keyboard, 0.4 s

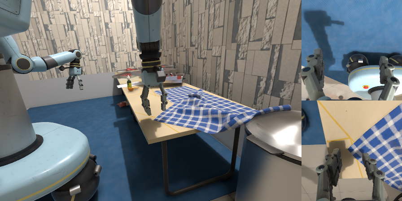R 3 207 504, 3 100 -2, 95 -2 30, 46. L -531 223 1000, -11 97 -21, 88 0 -48, 104. Camera 582, -2 32 95, 100 7 0

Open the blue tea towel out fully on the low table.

R> a2 f2 i1
